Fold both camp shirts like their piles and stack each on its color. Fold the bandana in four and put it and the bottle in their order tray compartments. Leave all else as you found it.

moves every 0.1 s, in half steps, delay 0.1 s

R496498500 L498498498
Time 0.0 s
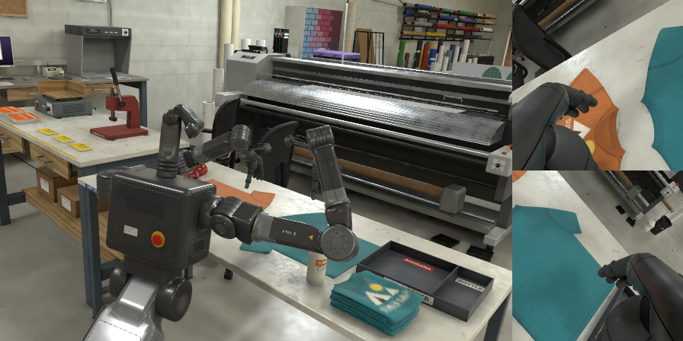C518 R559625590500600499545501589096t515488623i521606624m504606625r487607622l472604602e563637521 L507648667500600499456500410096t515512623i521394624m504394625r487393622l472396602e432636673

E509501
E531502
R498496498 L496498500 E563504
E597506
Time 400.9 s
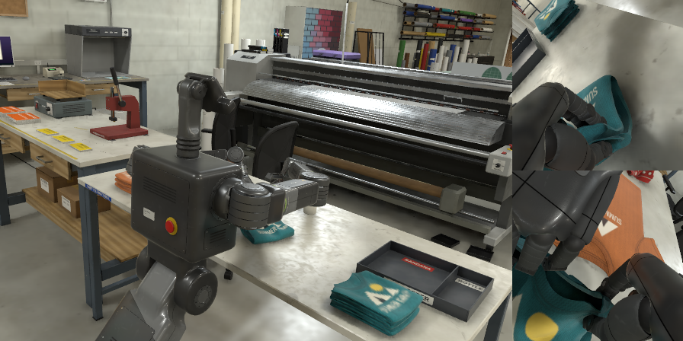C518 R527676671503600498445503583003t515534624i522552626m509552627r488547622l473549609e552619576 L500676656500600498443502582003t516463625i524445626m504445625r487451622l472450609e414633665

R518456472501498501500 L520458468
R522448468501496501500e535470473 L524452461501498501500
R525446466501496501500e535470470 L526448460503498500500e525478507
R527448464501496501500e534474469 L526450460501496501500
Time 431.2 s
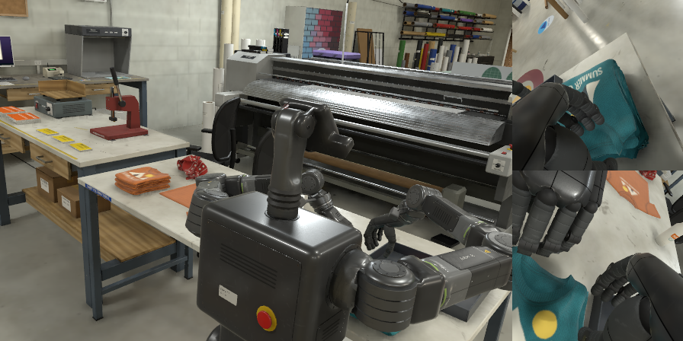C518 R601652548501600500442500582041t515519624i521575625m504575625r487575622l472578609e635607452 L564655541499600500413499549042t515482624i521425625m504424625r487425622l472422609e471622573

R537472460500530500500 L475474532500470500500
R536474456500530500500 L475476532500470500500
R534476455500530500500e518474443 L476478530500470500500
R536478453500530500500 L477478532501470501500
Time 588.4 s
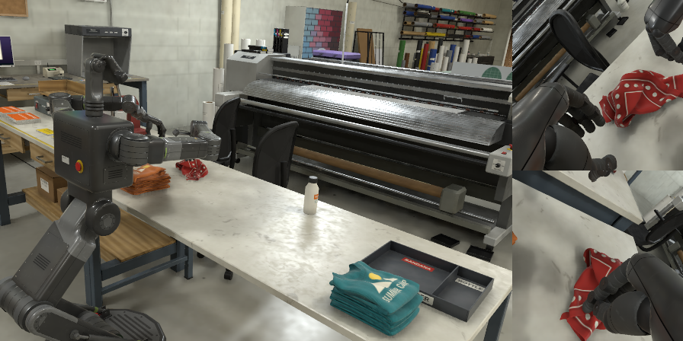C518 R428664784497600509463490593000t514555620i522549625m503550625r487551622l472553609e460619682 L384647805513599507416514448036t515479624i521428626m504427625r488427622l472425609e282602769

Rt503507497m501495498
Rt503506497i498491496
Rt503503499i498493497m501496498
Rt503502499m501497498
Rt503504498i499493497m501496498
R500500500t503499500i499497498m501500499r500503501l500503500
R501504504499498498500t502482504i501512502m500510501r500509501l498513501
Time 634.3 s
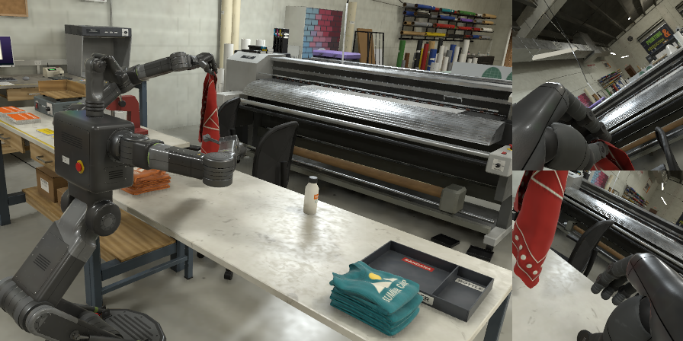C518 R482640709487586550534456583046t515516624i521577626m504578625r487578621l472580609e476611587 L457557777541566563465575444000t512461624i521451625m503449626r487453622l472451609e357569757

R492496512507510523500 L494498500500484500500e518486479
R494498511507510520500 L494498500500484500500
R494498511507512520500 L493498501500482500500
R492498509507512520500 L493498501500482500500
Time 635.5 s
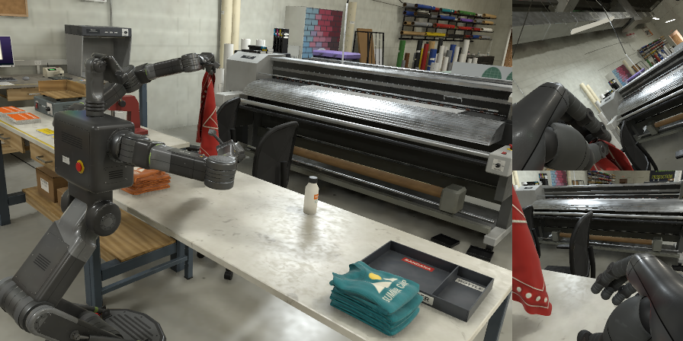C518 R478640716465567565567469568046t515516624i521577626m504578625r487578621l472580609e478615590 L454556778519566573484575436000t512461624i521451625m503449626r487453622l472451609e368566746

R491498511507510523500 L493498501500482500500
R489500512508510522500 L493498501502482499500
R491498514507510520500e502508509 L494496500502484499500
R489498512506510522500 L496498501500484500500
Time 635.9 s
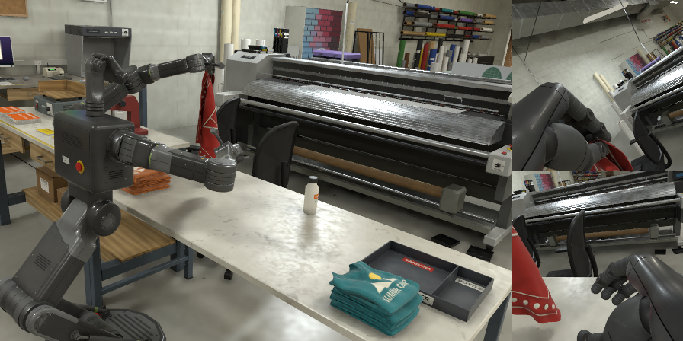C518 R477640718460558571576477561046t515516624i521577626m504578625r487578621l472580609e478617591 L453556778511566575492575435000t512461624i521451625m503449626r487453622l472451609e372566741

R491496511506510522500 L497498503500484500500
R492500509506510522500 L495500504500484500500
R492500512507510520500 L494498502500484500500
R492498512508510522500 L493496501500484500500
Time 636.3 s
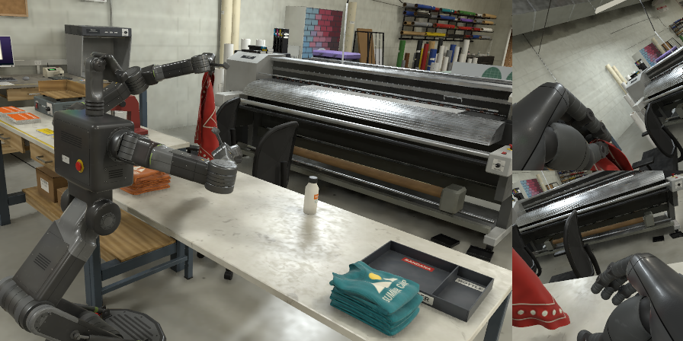C518 R476639720457549576582486555046t515516624i521577626m504578625r487578621l472580609e478620593 L453557779503566575499575434000t512461624i521451625m503449626r487453622l472451609e376567736

R492500512508512522500 L493496501500484500500
R492498509507512520500 L493496501500484500500
R492498509506510519500 L494496500502484499500
R494498508505506514500 L494498500502488499500
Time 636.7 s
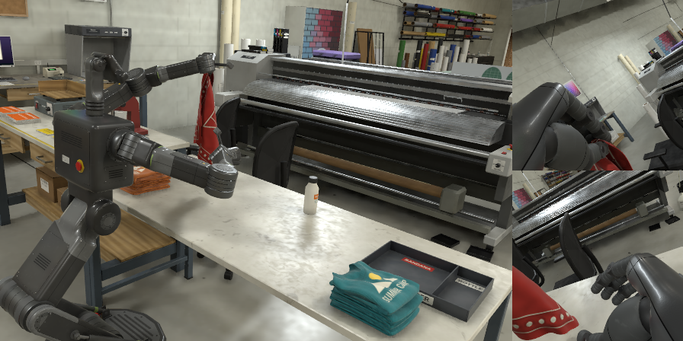C518 R475639723457539581587495549046t515516624i521577626m504578625r487578621l472580609e478624594 L452556779495566575506575434000t512461624i521451625m503449626r487453622l472451609e381568730

R494498505502504511500 L494498500500492500500
hold
L494496500500498500500
R496498501
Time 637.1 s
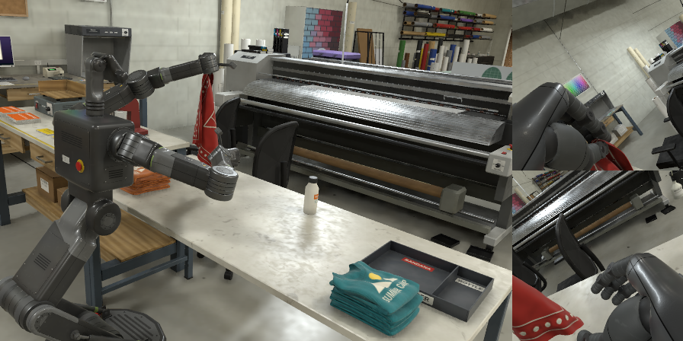C518 R474639724456535583589501546046t515516624i521577626m504578625r487578621l472580609e478625595 L452556779491566575509575435000t512461624i521451625m503449626r487453622l472451609e383569728

hold
hold
hold
hold
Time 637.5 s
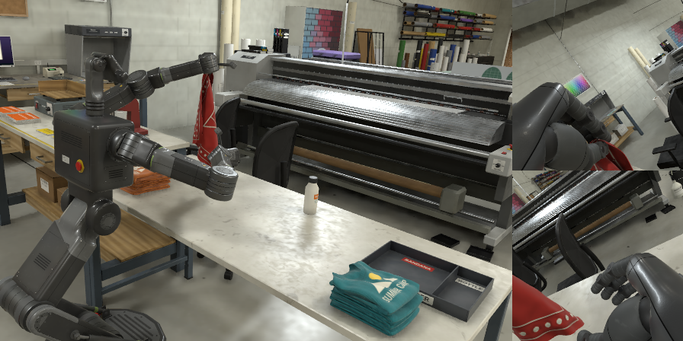C518 R474639724456535583589501546046t515516624i521577626m504578625r487578621l472580609e478625595 L452556779491566575509575435000t512461624i521451625m503449626r487453622l472451609e383569727

hold
hold
hold
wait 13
R491500505503500500500t500503500i500497500m500498500r500498500l501497500
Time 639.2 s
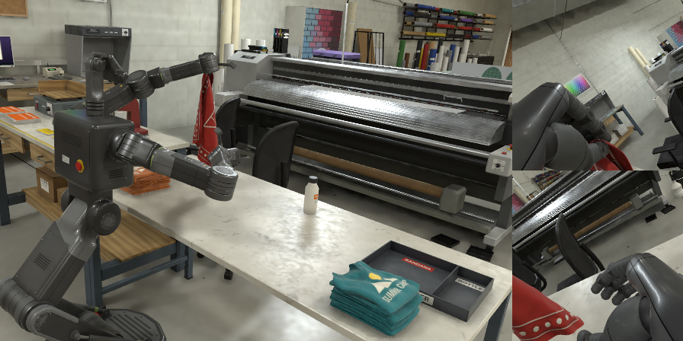C518 R474639724456535583589501546046t515516624i521577626m504578625r487578621l472580609e478625595 L452556779491566575509575435000t512461624i521451625m503449626r487453622l472451609e383569727

R485502513504500502500i500498500m500499500r500496500l501495500
R476506521507498505500t501512499i500493499m500497500
R470508529508496503500t500502500i500498500m500496500l500498500e504526526
R465510533510494505500t501509499i500494499
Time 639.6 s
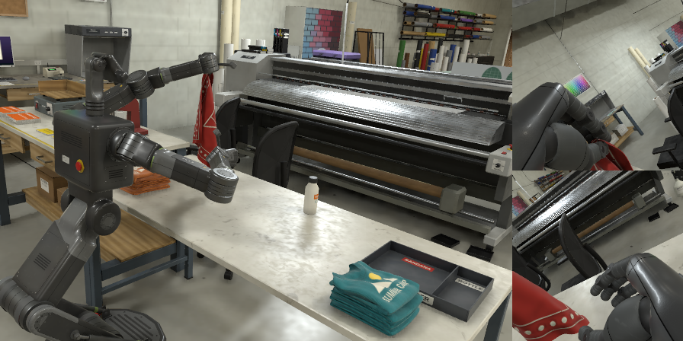C518 R471641727455531583588501548034t515524624i521572625m504575625r487574621l473575609e479629599 L452556779491566575509575435000t512461624i521451625m503449626r487453622l472451609e383569727

R463510537510496505500t500497500i500501500
R465512536511496506500
R463512537511496506500
R463512537511496506500
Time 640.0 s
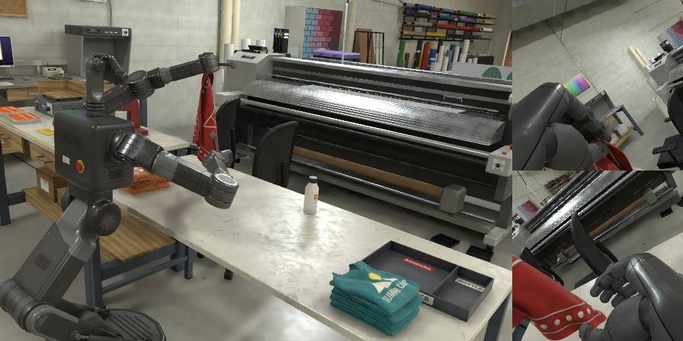C518 R464643734451524584586501550036t515522624i521573625m504573625r487574621l473575609e478638606 L452556779491566575509575435000t512461624i521451625m503449626r487453622l472451609e383569727

R463508540510496505500
R465510542510494505500
R463508543512494505500
R463510543511496506500e482546543
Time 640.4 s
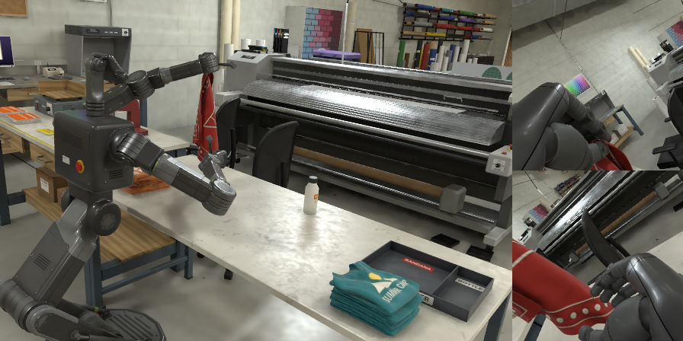C518 R458645742447516583584500554037t515521624i521573625m504573625r487574621l473575609e475647614 L452556779491566575509575435000t512461624i521451625m503449626r487453622l472451609e383569727

R463508540510496505500
R466506540508496503500
R467506542507496505500
R467506542507498505500
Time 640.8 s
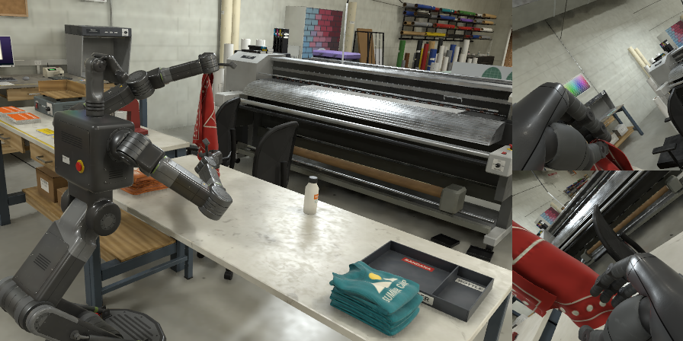C518 R451647750444509582583500556037t515521624i521573625m504573625r487574621l473575609e471655622 L452556779491566575509575435000t512461624i521451625m503449626r487453622l472451609e383569727

R469506543507498505500
R467506542507498505500
R466504543507498505500
R469502540505498503500
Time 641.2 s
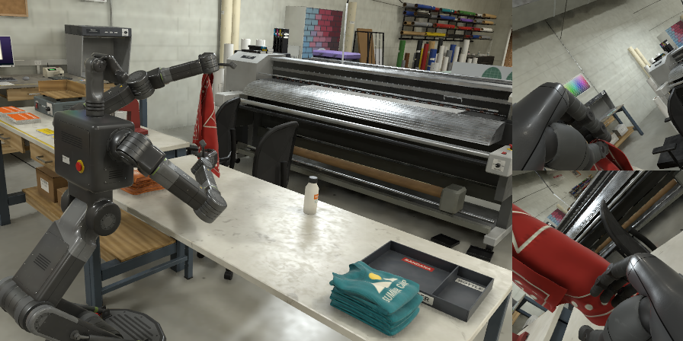C518 R445648759443504582582500557037t515521624i521573625m504573625r487574621l473575609e466662631 L452556779491566575509575435000t512461624i521451625m503449626r487453622l472451609e383569727

R469500538505498503500e482516540
R475500530504498502500e486510533
R480500523504498502500e487510525
R489498512e491506514
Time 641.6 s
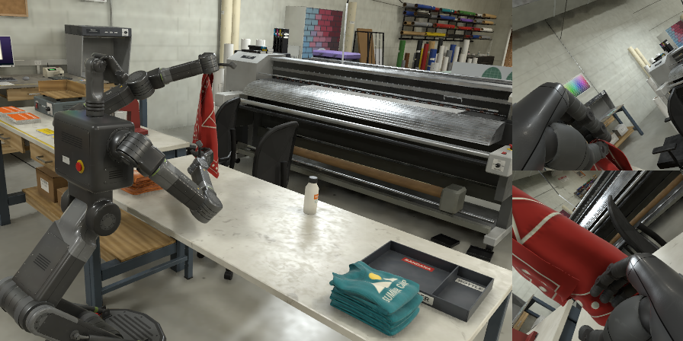C518 R441648765441500581581500559037t515521624i521573625m504573625r487574621l473575609e463664637 L452556779491566575509575435000t512461624i521451625m503449626r487453622l472451609e383569727

Re495502507
hold
hold
hold
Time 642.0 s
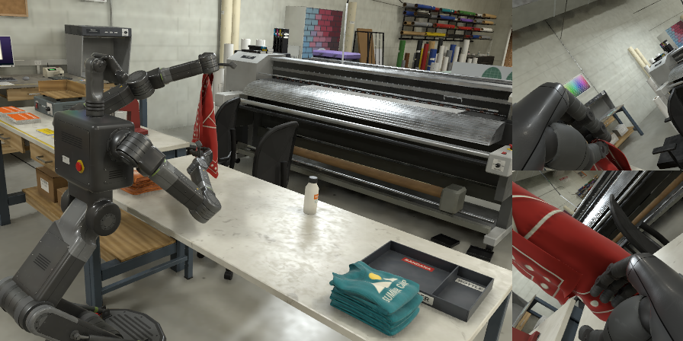C518 R440648765441500581581500559037t515521624i521573625m504573625r487574621l473575609e462665638 L452556779491566575509575435000t512461624i521451625m503449626r487453622l472451609e383569727

hold
hold
hold
hold
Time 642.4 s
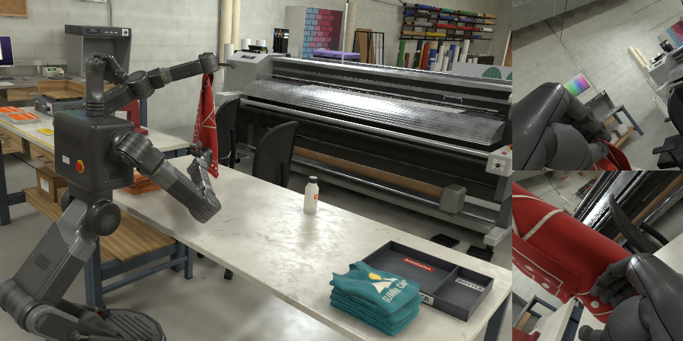C518 R440648765441500581581500559037t515521624i521573625m504573625r487574621l473575609e462665638 L452556779491566575509575435000t512461624i521451625m503449626r487453622l472451609e383569727

hold
hold
hold
hold
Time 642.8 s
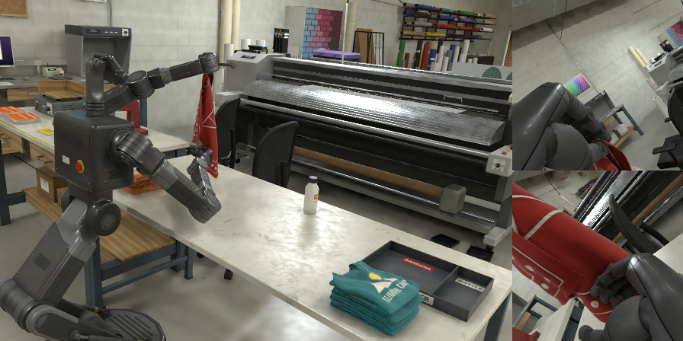C518 R440648765441500581581500559037t515521624i521573625m504573625r487574621l473575609e462665638 L452556779491566575509575435000t512461624i521451625m503449626r487453622l472451609e383569727

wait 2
R498498504
R499496508500498500500
R501492513499496498500
R500490516497496500500
R499488514497496500500
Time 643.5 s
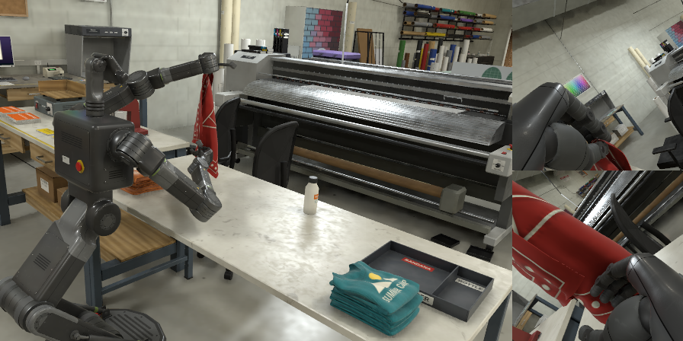C518 R441648767440500580580500560037t515521624i521573625m504573625r487574621l473575609e464662640 L452556779491566575509575435000t512461624i521451625m503449626r487453622l472451609e383569727

R496486511
R495482507500498500500
R494480505
R492476507501500502500
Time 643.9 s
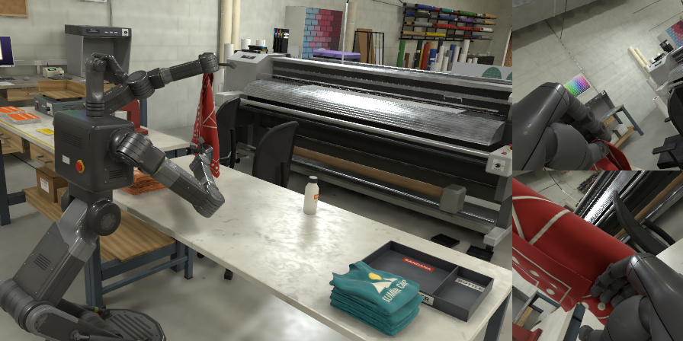C518 R441645769439500579579501561037t515521624i521573625m504573625r487574621l473575609e465660642 L452556779491566575509575435000t512461624i521451625m503449626r487453622l472451609e383569727

R494476505503500500500
R495476504503500500500
R494476502503500500500
R493476501501500502500
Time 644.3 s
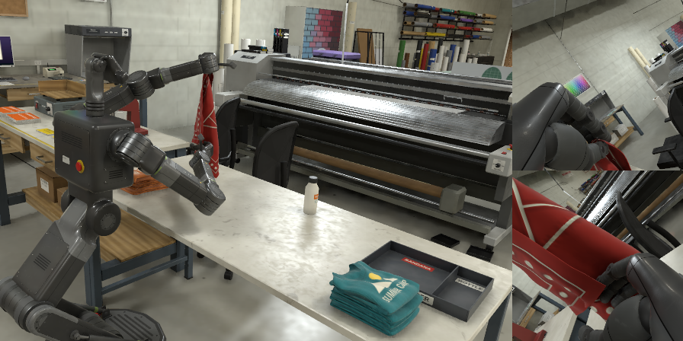C518 R440641770439499579579500561037t515521624i521573625m504573625r487574621l473575609e466659644 L452556779491566575509575435000t512461624i521451625m503449626r487453622l472451609e383569727

R493476501501500502500
R494476500501500502500
R493480498
R493484498
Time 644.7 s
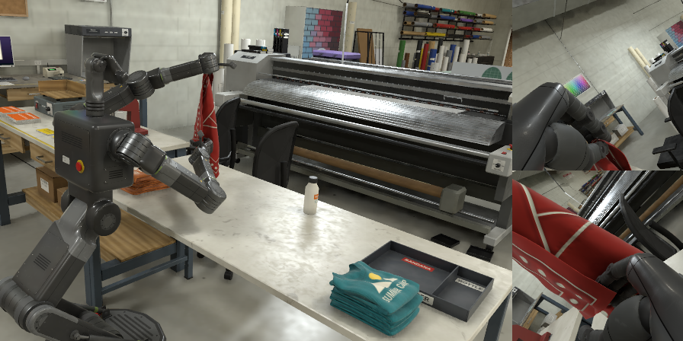C518 R439637770439498579579501561037t515521624i521573625m504573625r487574621l473575609e466657644 L452556779491566575509575435000t512461624i521451625m503449626r487453622l472451609e383569727

R496488498
R497492500501500502500
hold
hold
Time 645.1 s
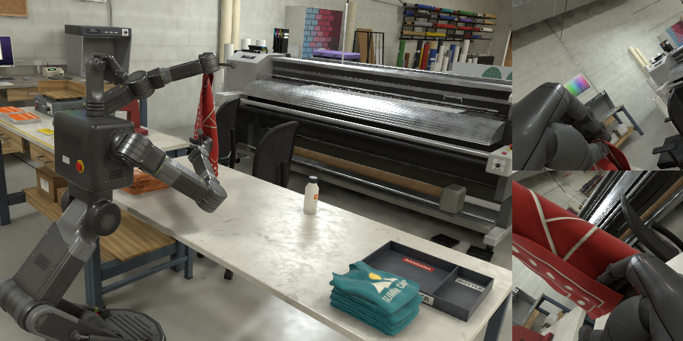C518 R439635770439497579579501561037t515521624i521573625m504573625r487574621l473575609e466657645 L452556779491566575509575435000t512461624i521451625m503449626r487453622l472451609e383569727

hold
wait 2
Rt500504500i500496500m500495500r500495500l500495500
R497498500500500497500
R497496500i500495500m500495500r500495500l500495500
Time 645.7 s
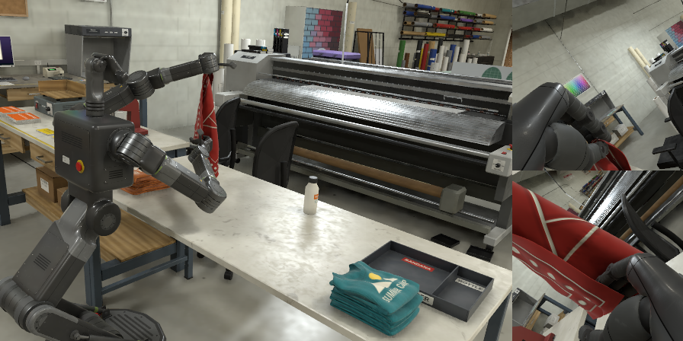C518 R439635770439497579579501561032t515523624i521571625m504570625r487571621l473573609e466657645 L452556779491566575509575435000t512461624i521451625m503449626r487453622l472451609e383569727

Rt500503500i500495500m500495500r500495500l500495500
R498496501t500503500i500495500m500495500r500495500l500495500
R498496501i500495500m500495500r500495500l500495500
Rt500503500i500495500m500495500r500495500l500495500
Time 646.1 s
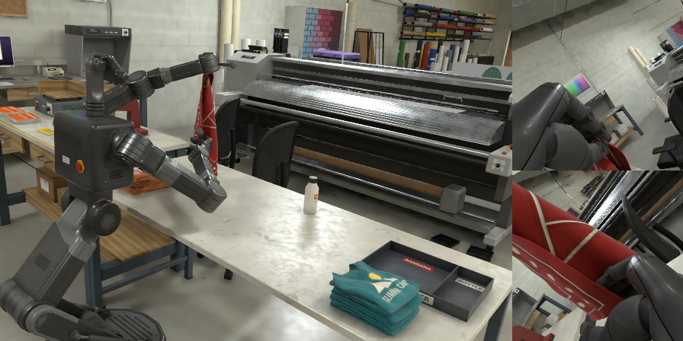C518 R439635770439497579579500561022t516527624i521565625m504564625r487565621l472566609e466657645 L452556779491566575509575435000t512461624i521451625m503449626r487453622l472451609e383569727

R497496500t499503500i500495500m500495500r500495500l500495500
R497496500502500499500t499503500i500495500m500495500r500495500l500495500
Rt500504500i500495500m500495500r500495500l500495500
Rt500504500i500495500m500495500r500495500l500495500
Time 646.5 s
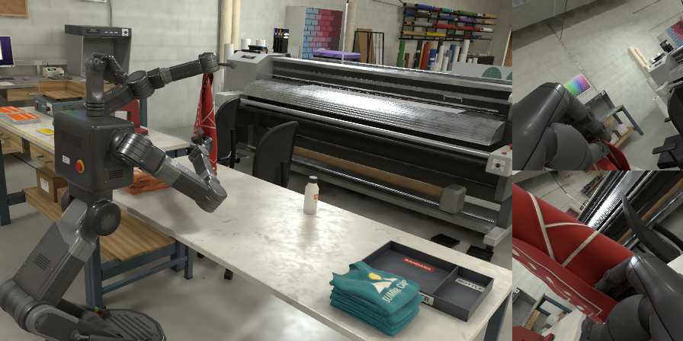C518 R439635770439497579579500561013t515530624i521558625m504558625r487558622l472560609e466657645 L452556779491566575509575435000t512461624i521451625m503449626r487453622l472451609e383569727

Rt500504500i500495500m500495500r500495500l500495500
Rt500504500i500495500m500495500r500495500l500495500
Rt500504501i500494500m500495500r500495500l500495500
Rt500504500i500494499m500495500r500495500l501495500
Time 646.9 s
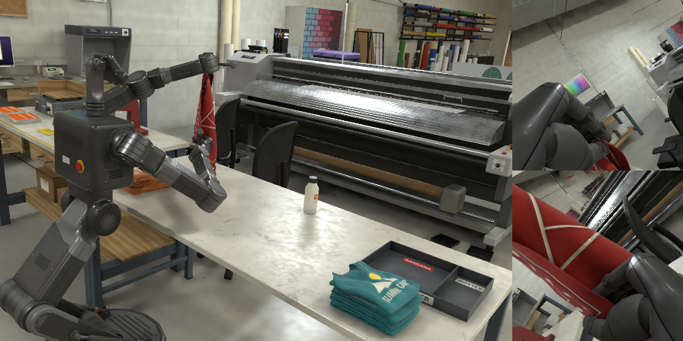C518 R439635770439497579579499561002t515535624i521552626m504551625r487552622l472553609e466657645 L452556779491566575509575435000t512461624i521451625m503449626r487453622l472451609e383569727

Rt500505500m500496500r500496500
Rt500508499
Rt501512496i499493497m500496497
Rt502523491i498487494m501492495
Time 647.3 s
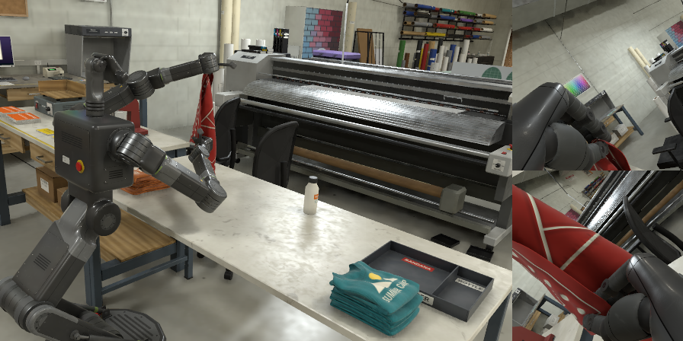C518 R439635770439497579579499561000t515536626i522551626m504550627r487548622l473549609e466657645 L452556779491566575509575435000t512461624i521451625m503449626r487453622l472451609e383569727

Rt504532485i497481491m501488493
Rm501489494
hold
hold
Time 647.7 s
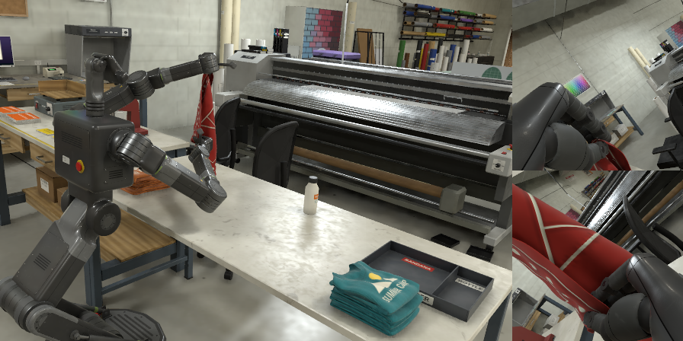C518 R439635770439497579579499561000t516539624i523551626m504548626r487547622l473549609e466657645 L452556779491566575509575435000t512461624i521451625m503449626r487453622l472451609e383569727

hold
hold
hold
hold
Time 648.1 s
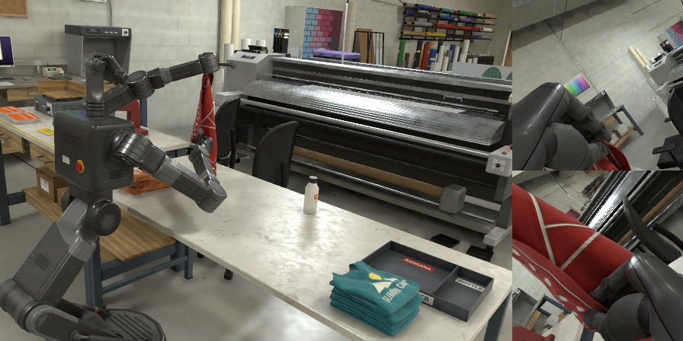C518 R439635770439497579579499561000t516539624i523551626m504549626r487547622l473549609e466657645 L452556779491566575509575435000t512461624i521451625m503449626r487453622l472451609e383569727

hold
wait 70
R500494494496500498500
R505492488495498497500 L496500501500502500500
R510488478491498492500 L496500501500504500500
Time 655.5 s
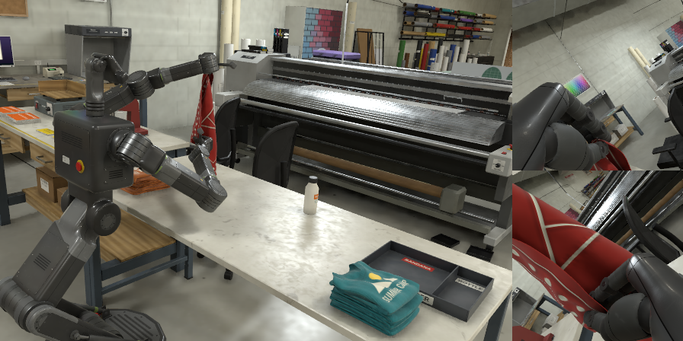C518 R440634769438499579579500562000t516539624i523551626m504549626r487547622l473549609e468655644 L452556779491566575509575435000t512461624i521451625m503449626r487453622l472451609e383569727

R515488471486498491500 L496500501500506500500
R518482469484498488500 L496500501500508500500
R521480469483496486500e552410471 L497500503499508498500
R525480470483496486500 L495500504499508498500
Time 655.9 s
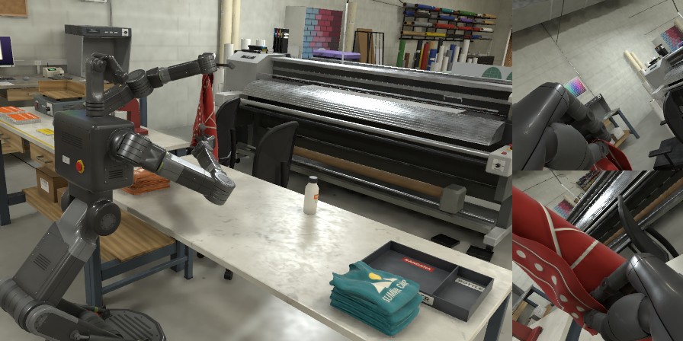C518 R444632764437511577578500563000t516539624i523551626m504549626r487547622l473549609e476643639 L452557779495566575506575434000t512461624i521451625m503449626r487453622l472451609e381569731

R529482472480496486500 L494500502499508498500
R529484472481496485500t502529487 L493498504498510501500e480490523
R529484475481496485500 L493498504498512501500e479490521
R530486477483496486500 L492498507497512500500e479492524
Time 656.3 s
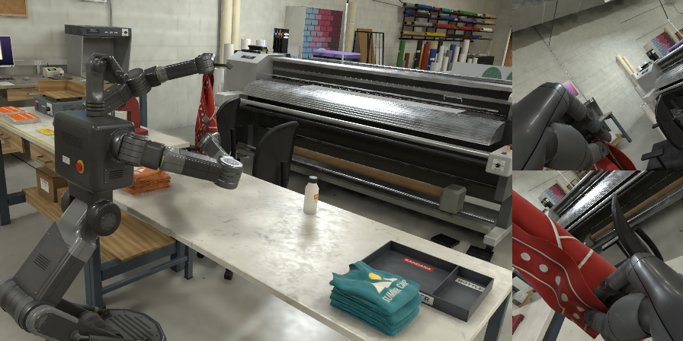C518 R450630759437526574576500565000t516540624i523551626m504549626r487547622l473549609e483625633 L452557780499566575501575434000t512461624i521451625m503449626r487453622l472451609e377567735

R531486478483496486500 L492500507497512500500
R533484477484498485500 L493498504499512498500
R533486477483498483500i496481491 L493502504499510498500
R533484477483496483500 L491500505499510498500
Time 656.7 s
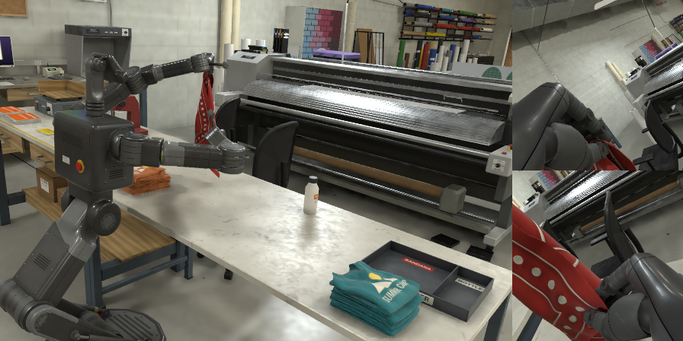C518 R457628754439540569575500566000t516540624i523551626m504549626r487547622l473549609e485611629 L451557781506567574497574433000t512461624i521451625m503449626r487453622l472451609e373566740

R534480478483496486500 L491500505498512501500
R534482478483498486500 L491500505498512501500
R534482478483498486500e492438485 L494500505497512500500e491502514
R531482478484496485500 L495500504497510500500e485500516
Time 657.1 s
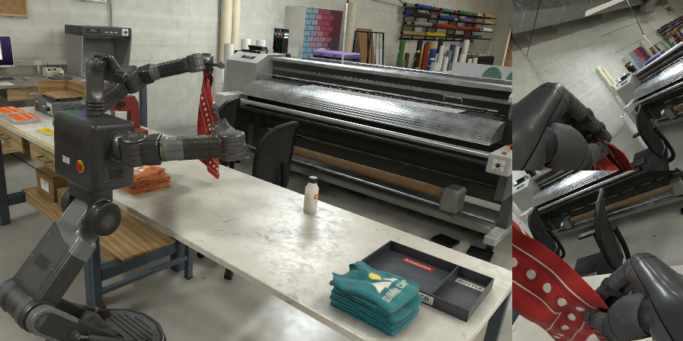C518 R464625750442552563574501567000t516540624i522552626m504549626r487547622l473549609e484598625 L451558782511568572491573432000t512461624i521451625m503449626r487453622l472451609e369567745

R534480478486496483500 L495500504497512500500e483500517
R535474480487498479500 L496498501497512500500
R535480480489498478500i497480491 L497506503497510500500
R538474480492498478500 L498504501497510500500
